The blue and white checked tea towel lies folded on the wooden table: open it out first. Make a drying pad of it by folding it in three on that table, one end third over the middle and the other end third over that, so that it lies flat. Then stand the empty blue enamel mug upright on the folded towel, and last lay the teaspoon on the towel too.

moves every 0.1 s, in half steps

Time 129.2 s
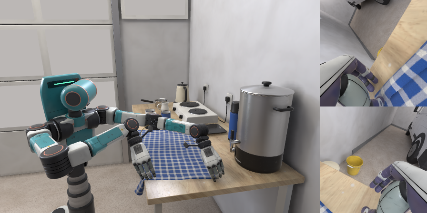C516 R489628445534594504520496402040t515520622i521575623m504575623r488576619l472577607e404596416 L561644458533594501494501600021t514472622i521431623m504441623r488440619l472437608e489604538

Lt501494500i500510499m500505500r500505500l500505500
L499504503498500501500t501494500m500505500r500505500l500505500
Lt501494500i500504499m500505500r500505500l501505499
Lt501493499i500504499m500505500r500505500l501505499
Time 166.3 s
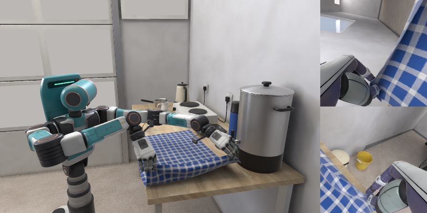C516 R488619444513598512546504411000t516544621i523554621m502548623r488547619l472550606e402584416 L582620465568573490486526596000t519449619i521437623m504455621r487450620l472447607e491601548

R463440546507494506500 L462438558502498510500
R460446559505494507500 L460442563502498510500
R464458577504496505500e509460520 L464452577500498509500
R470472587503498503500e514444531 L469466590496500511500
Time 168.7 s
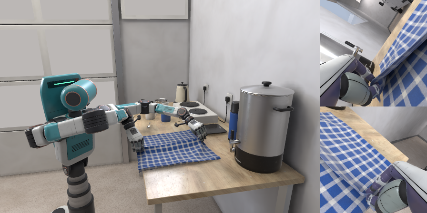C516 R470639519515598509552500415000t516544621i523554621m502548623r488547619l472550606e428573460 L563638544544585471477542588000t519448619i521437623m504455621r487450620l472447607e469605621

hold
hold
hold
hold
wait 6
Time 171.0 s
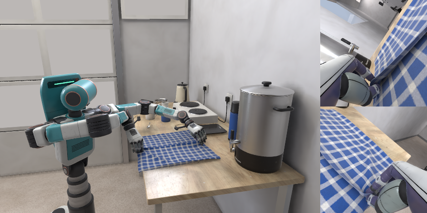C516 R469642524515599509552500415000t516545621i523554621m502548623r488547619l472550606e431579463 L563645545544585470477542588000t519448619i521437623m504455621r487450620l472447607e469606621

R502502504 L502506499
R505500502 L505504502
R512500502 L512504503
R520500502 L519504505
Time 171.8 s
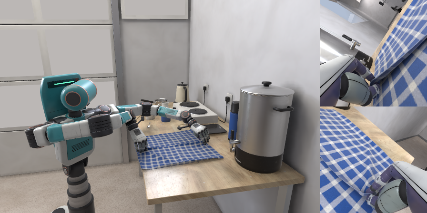C516 R475643525514599509552500415000t516545621i523554621m502548623r488547619l472550606e432580465 L568645546544585470477542588000t519448619i521437623m504456621r487450620l472447607e472608618

hold
L502504499
hold
hold
hold
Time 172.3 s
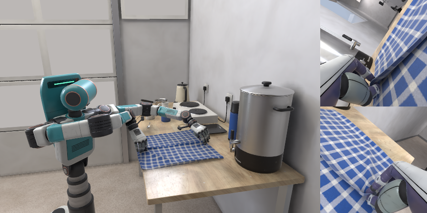C516 R474643525515598509552500415000t516545621i523554621m502548623r488547619l472550606e432580465 L568645546544585470477542588000t519448619i521437623m504456621r487450620l472447607e472608618

R503500501
hold
hold
hold
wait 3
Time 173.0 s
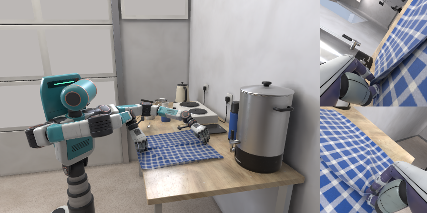C516 R475643525515598509552500415000t516545621i523554621m502548623r488547619l472550606e432581465 L568645546544585470477542588000t519448619i521437623m504456621r487450620l472447607e472608618

hold
hold
hold
hold
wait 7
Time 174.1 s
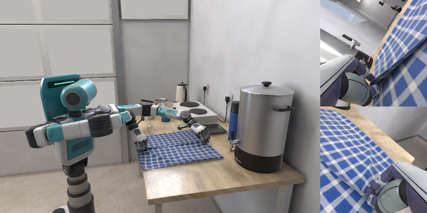C516 R475643525515598509552500415000t516545621i523554621m502548623r488547619l472550606e432581465 L568645546544585470477542588000t519448619i521437623m504456621r487450620l472447607e472608618

hold
hold
hold
hold
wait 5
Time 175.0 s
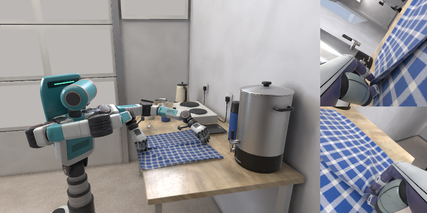C516 R475643525515598509552500415000t516545621i523554621m502548623r488547619l472550606e432581465 L568645546544585470477542588000t519448619i521437623m504456621r487450620l472447607e472608618

hold
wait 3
R492500497 L500500500
R484498494 L501496502
R482498493 L500494500
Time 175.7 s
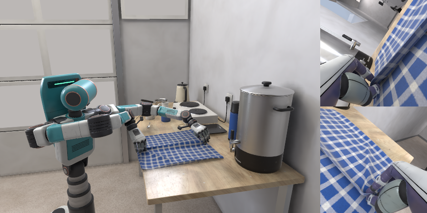C516 R473642524515598510552500415000t516545621i523554621m502548623r488547619l472550606e432580464 L568644546544585471477542588000t519448619i521437623m504456621r487450620l472447607e472608618

R482500495 L500494500
R488500497i496480491 L498496501
Rt505532481 L501496502
hold
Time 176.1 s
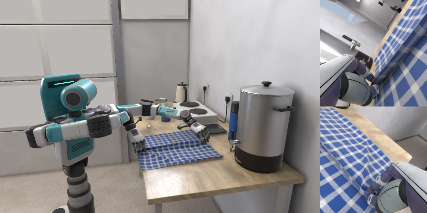C516 R471642524515598510552500415000t516545621i523555621m502548623r488547619l472550606e431580463 L568644546543585471477542588000t519448619i521437623m504456621r487450620l472447607e472607618

hold
hold
hold
hold
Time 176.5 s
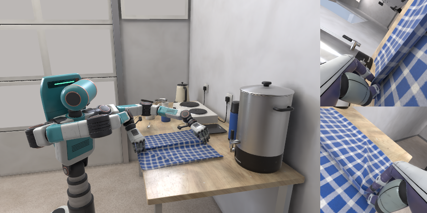C516 R471642524515598510552500415000t516545622i523555621m502548623r488547619l472550606e431580463 L568644546543585471477542588000t519448619i521437623m504456621r487450620l472447607e472607618

hold
hold
hold
hold
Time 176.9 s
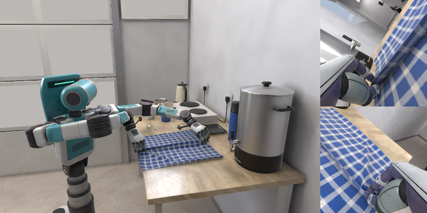C516 R471642524515598510552500415000t516545622i523555621m502548623r488547619l472550606e431580463 L568644546543585471477542588000t519448619i521437623m504456621r487450620l472447607e472607618

hold
hold
hold
hold
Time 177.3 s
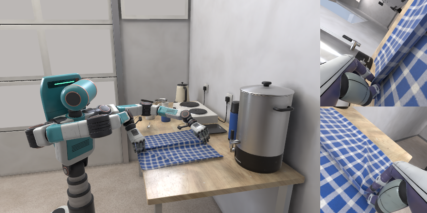C516 R471642524515598510552500415000t516545622i523555621m502548623r488547619l472550606e431580463 L568644546543585471477542588000t519448619i521437623m504456621r487450620l472447607e472607618

R496498502t504530481i496480491m503490495r500501500 L501494502t501477484m501505497r500499500
R496496502t502515490i497490496m502500498r499510502l498508502 L502490504t499490492i500511497m500496500r500493501l499494501
R496494502t500489500i499510502m501518501r499524502l498519502 L502488504t497514501i500498500m499483502r500485501l499487502
R496494502t500474501i499521502m500526500r499527501l501526501 L502488506t496526503i500491500m499471504r500482500l502485501
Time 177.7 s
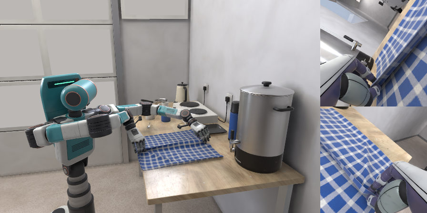C516 R471642524515598509552500415003t516542621i522560622m503558624r487564622l470563608e431580463 L568642547544585471477542588000t518453619i521436623m503446622r487440621l471438608e472607618

R497494503t499467501i499523501m501524500r501520499l502522499 L501488506t495530504i500490500m500477502r500484499l501487500
R499492507500498500500t499477501m501512499r501508498 L498488505i500493500m501487499r500490499l501491500
R498490512501494502500t499491499m501508499r501506498l501506499 L497486508t499508500m501496499l500493500
R497486514502490504500t500499500i500501500 L494484511
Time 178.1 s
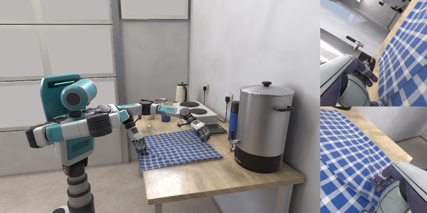C516 R471640526513599510555501416050t515515622i521580623m504578623r488579620l472581607e431579464 L568640548544585471477542588036t514478622i521427623m504428623r487427620l473426608e471606619

R497476519502488506500 L493476518t501499500
R497464523502488506500l500501500e496476511 L491468526
R495454528502488504500e489452516 L487458534
R493450529502488504500e484436522 L485454537
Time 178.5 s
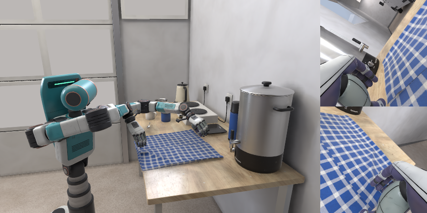C516 R470632531509599512562504422050t515515622i521580623m504580623r488581619l472582606e430573466 L566632555544585471477542588035t515477622i521427623m504427623r487427620l473425608e468604622

R493466518e487456516 L489470524
L497490508
hold
hold
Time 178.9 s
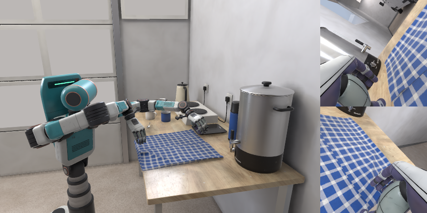C516 R469629532507599513564505423050t515515622i521580623m504580623r488581619l472582606e428568468 L565630557544585471477542588035t515477622i521427623m504427623r487427620l473425608e467602624

R498498501 L498496501
R498490501e502504499 L498490501e500492500
R498478501e503504497 L498478501e497482499
R498466501e503498497 L498464501e497476499
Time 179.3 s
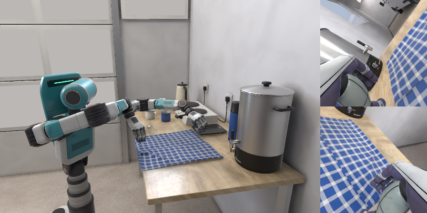C516 R469626533508599513564505423050t515515622i521580623m504580623r488581619l472582606e429568467 L565626557544585471477542588035t515477622i521427623m504427623r487427620l473425608e467600624

R498456501e501490497 L498454501e499474498
R500454500e499486498 L499452498498500501500e498478496
R500458500e497482499 L499458498e500474496
R498462501e498478501 L498462501e499470498
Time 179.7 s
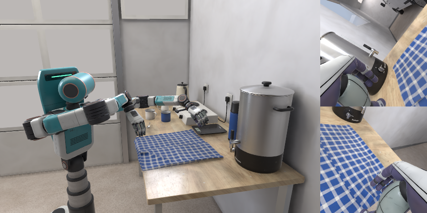C516 R469616533508599513564505423050t515515622i521580623m504580623r488581619l472582606e428565467 L565617557543585470477543587035t515477622i521427623m504427623r487427620l473425608e467595623

R498462501e498478501 L498458501e499472498
R499464498e498480501 L500464500e498474496
R499460498e497476499 L500460500e500472496
R500456500e496474502 L500456500e500470496
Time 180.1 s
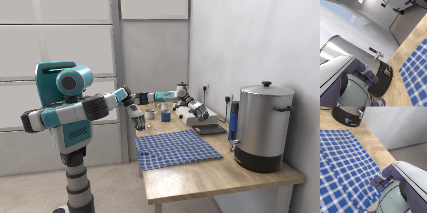C516 R469607533508599513564505423050t515515622i521580623m504580623r488581619l472582606e428560467 L565608557543585470477543587035t515477622i521427623m504427623r487427620l473425608e467588623

R498462501e498478501 L498462501e500474496
R500462500e498478501 L500462500e500474496
R500462500e498480501 L499462498e500476496
R500468500e498484501 L499466498e500478496
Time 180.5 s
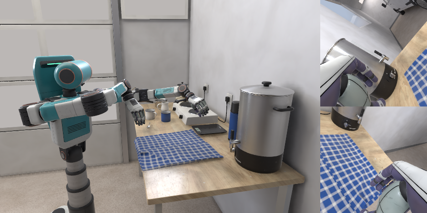C516 R469599533508599513564505423050t515515622i521580623m504580623r488581619l472582606e427555467 L565600557543585470477543587035t515477622i521427623m504427623r487427620l473425608e467582622

R500470500e499486503 L498470501e499482494
R500464500e499488503 L500464500e500480491
R498466501e501490502 L500468500e500480491
R497478499e501502502 L499478498e500490491
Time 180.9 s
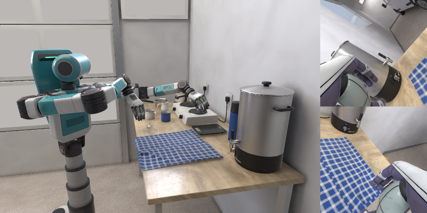C516 R469592533508599513564505423050t515515622i521580623m504580623r488581619l472582606e427552467 L565593557543585470477543587035t515477622i521427623m504427623r487427620l473425608e467578620

Re503516501 L500492500e500506491
R500498500 Le501512493
hold
hold
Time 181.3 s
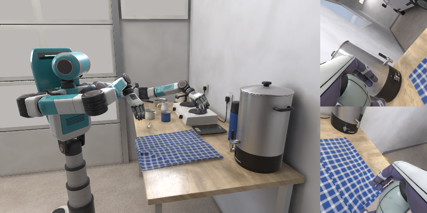C516 R469592533508599513564505423050t515515622i521580623m504580623r488581619l472582606e427554468 L565593557543585470477543587035t515477622i521427623m504427623r487427620l473425608e467579619

hold
hold
Le502508495
Le502518490
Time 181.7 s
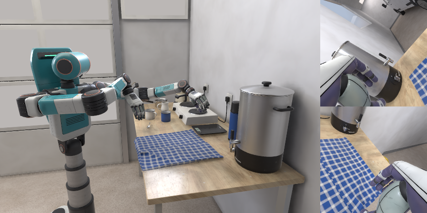C516 R469592533508599513564505423050t515515622i521580623m504580623r488581619l472582606e427554468 L565593557543585470477543587035t515477622i521427623m504427623r487427620l473425608e467580618

Le503526486
Le504528483
R500500500500498500500t500502500i500499500m500499500r500498500l500498500 L496500502501498502500t500502500i500498500m500498500r500498500l500498500e501526487
R497502499497486499500t500505500i500495500m500496500r500495500l500495501e495488489 L481510511502488506500t500506500i500495500m500495500r500495500l500495499e480522515
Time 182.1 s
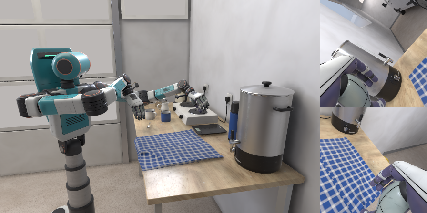C516 R469592533507599513565505424049t515516622i521579623m504579623r488580619l472581607e427554467 L564593557543585471475543587037t515478622i521426623m504426623r487426620l473424607e467586615

R496506500494472501500l500497501e491470480 L462522519502476510500t500509500i500492500m500492500r500492500l500492498e459506551
R493508499493466499500t500504499i500498500m500499500l500498501e488462477 L453524523500472511500t500511500i500490500m500490500r500490500l500492498e449484568
R494508501493466499500t501514496i499494499m500497499e487462475 L452524521500472511500t500511500i500490500m500489500r500489500l500492498
R497508497493466499500t500499500i500499500m500499500e486462478 L453526518501474513500t500509500i500492500m500491500r500491500l500492498
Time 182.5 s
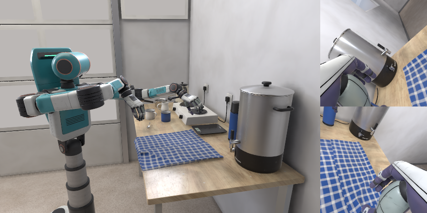C516 R468594532505599509582501443033t516526620i521573623m504576622r488576619l472578607e425547463 L554599562541589480454539580062t515491622i521414623m504414623r487413620l473414605e457584628

R497508497495466498500t499500500i500498500e484460479 L454530515499474513500i500494500
R495508498495466498500t499494502i500502501m500500501e486474478 L453530518499472513500
R496508500494466501500i500502500 L454528520501472513500
R496508500494466501500 L455526522501472513500
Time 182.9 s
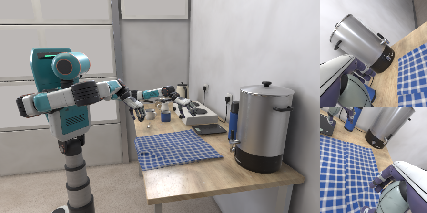C516 R467596532504600505594498466040t515521622i521575623m504575623r488576619l472578607e422542458 L544605566536592488435534568070t515494622i521410623m504410623r487410620l472410604e448587634

R495508498495466498500e493518475 L455528522501472513500
R495510498495466498500e493520475 L455528522501472513500
R496510500493468499500e494516476 L455528522501472513500
R496508500493466499500e491510475 L457528521501472513500
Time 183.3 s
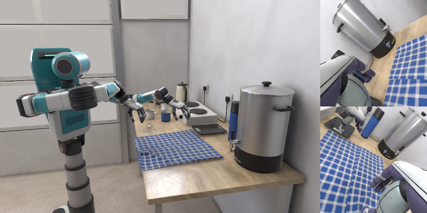C516 R466598532505600501600495492040t515520622i521575623m504575623r488576619l472578607e421545453 L534611571530595495419528552070t515494622i521410623m504410623r487410620l472410604e440596635

R496508500495466498500e489506474 L457528521501472513500
R495510498495466498500e489502479 L456528519501472513500
R495508498493466499500 L456526519501474513500
R496508500493466499500 L455528522501474513500
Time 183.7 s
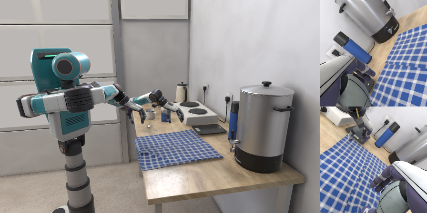C516 R465600531506600497598494518040t515520622i521575623m504575623r488576619l472578607e419546448 L524618576521598501408520534070t515494622i521410623m504410623r487410620l472410604e434602635

R496510500494468501500 L455528522501472513500
R495510498496468500500 L457528521501472513500
R495510498495466498500 L457528521501472513500
R495508498493466499500 L457534521499472513500
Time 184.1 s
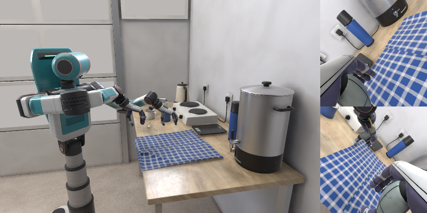C516 R465603531508599494590495543040t515520622i521575623m504575623r488576619l472578607e417547443 L514624580512599504401511513070t515494622i521410623m504410623r487410620l472410604e428607635

R496508500493466499500 L457542521499474513500
R496508500495466498500 L459548522496476511500
R493510499496466500500e491496489 L464554522495478509500
R495510498493468499500 L470554517494482507500e456522495
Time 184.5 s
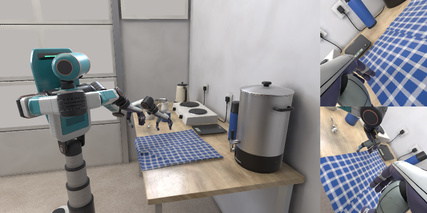C516 R464605530511599492576497565040t515520622i521575623m504575623r488576619l472578607e415548440 L505636585503600502400504495070t515494622i521410623m504410623r487410620l472410604e419614633

R495508498493468499500 L478550514495488504500
R496508500493466499500 L486542508
R495510498496468500500 L493534503500498500500
R497504499497480499500 L500518500
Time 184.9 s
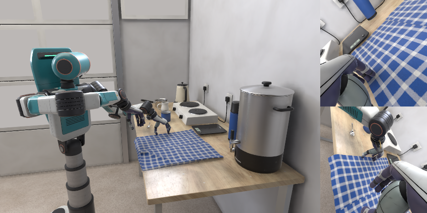C516 R463607530514598490558500581040t515520622i521575623m504575623r488576619l472578607e414547439 L503644586503600500401503490070t515495622i521410623m504410623r487410620l472410604e412617632

hold
hold
hold
R500504504499496498500 L498502501t501499500i500502500m500502500l500501501
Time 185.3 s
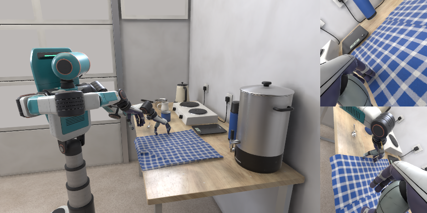C516 R463607530515598490557500582040t515520622i521575623m504575623r488576619l472578607e414547438 L503644586502600500400502490070t514494622i521410623m504410623r487410620l472410604e413617632

R498508512498490496500 L498500501t501495500i500505500m500505500r500503500l500504501
R497510514498486494500 Li500506500
R499510513497486493500 Li500507500m500505500r500504500l500503501
R499510513497488493500 L500500500t500497500i500507500m500505500r500504500l500499500
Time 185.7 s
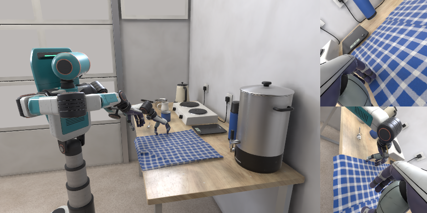C516 R463609533521597490549499587040t515520622i521575623m504575623r488576619l472578607e415549440 L503644586502600500400502490059t515491622i521418623m504416623r487413620l472414605e412617632

R499508513498488494500 Lt500497500i500507500m500505500r500504500l500499500
R497508512498486494500 Lt500497500i500506500m500505500r500504500l500503501
R497510512498486494500 Lt500496500i500505500m500505500r500504500
R498510512498488494500 Lt500496500i500505500m500505500r500504500l500504501
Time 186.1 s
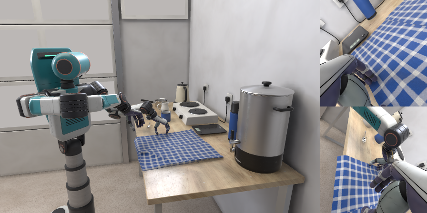C516 R463611536526596490540499592040t515520622i521575623m504575623r488576619l472578607e416550441 L503644586502600500400502490049t515488622i521425623m504423623r487419620l472416606e412617632

R499508513498488494500 Lt500496500m500505500r500505500l500505501
R497508514498486494500 Lt500496500i500504500m500505500r500505500
R498510512497488493500 Lt500496500i500503500m500505500r500506500l500502500
R498510512497488493500 Lt500495500i500503500m500505500r500506500l500501500
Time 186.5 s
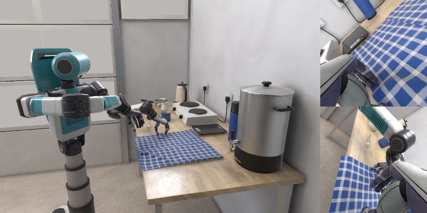C516 R463613539532594491531499595040t515520622i521575623m504575623r488576619l472578607e417551443 L503644586502600500400502490040t515484622i521430623m504429623r487425620l472420606e412617632

R498508512499486494500 Lt500495500i500503500m500505500r500506500l500504501
R499508513499486494500 Lt500495500i500503500m500505500r500506500l500507501
R498510512498488494500 Lt500495500i500503500m500505500r500506500l500510501
R499510513498488494500 Lt500495500i500504500m500505500r500507500l500508500
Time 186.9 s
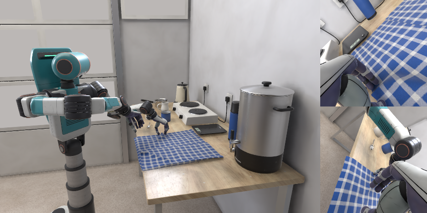C516 R462616542537593493521499598040t515520622i521575623m504575623r488576619l472578607e418552444 L503644586502600500400502490030t515479622i521434623m504435623r487433620l472429608e412617632

R499508513498488494500 Lt500495500m500505500r500507500l500507500
R498508512498488494500 Lt500495500i500504500m500505500r500507500l500506500
R498510512497486493500e504516505 Lt500495500i500504500m500505500r500507500l500506500
R498510512497486493500e503526503 Lt500494500i500504500m500506500r500507499
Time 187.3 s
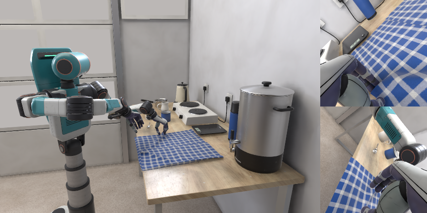C516 R462618544542591495511500599040t515520622i521575623m504575623r488576619l472578607e419554446 L503644586502600500400502490019t515474622i521439623m504442623r487442620l472437608e412617632

R497508512498488494500e504526505 Lt500494500i500504499m500506500r500507499l500504500
R497508512498488494500e503522503 Lt500494500i500505499m500506500r500506500l500503500
R498510512498486494500e503522501 Lt500494500m500506500r500505500l500503500
R501510513499486494500e502524506 Lt500494500i500499500m500506500r500505500l500504500
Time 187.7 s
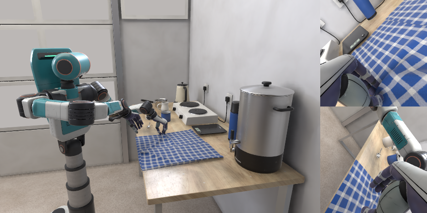C516 R462620547546589498501502600040t515520622i521575623m504575623r488576619l472578607e420559447 L503644586502600500400502490006t515467622i521443622m504449623r487449619l472441608e412617632

R499510513499488494500e503524507 L500494500501502502500t500494500i500501500
R498508512497488493500e503522507 L499472494501512506500t500493500i500504499l501504500
R498508512497488493500e503524507 L500450489498524512500t500493500i500504499m500502499l501504499
R498508512498486494500e502520506 L503440486499530513500t500493499i500504499l500505499
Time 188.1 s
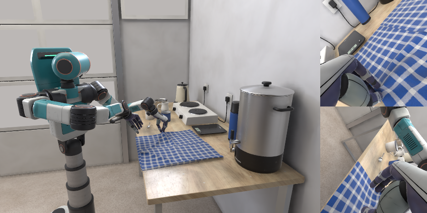C516 R462622550551586501492504600040t515520622i521575623m504575623r488576619l472578607e420564448 L503637585496600500400496503000t515463623i521445621m504450624r487452619l473446607e416613634

R497510512498486494500e502520506 L500444485502532514500t500491499i500505499l500504499
R498510512498488494500e502518506 L500450485503532512500t500496499l500501500
R498510512498488494500e502522510 L503454486503534512500l500502500
R498508512497488493500e501522506 L503458486503534512500i500505498
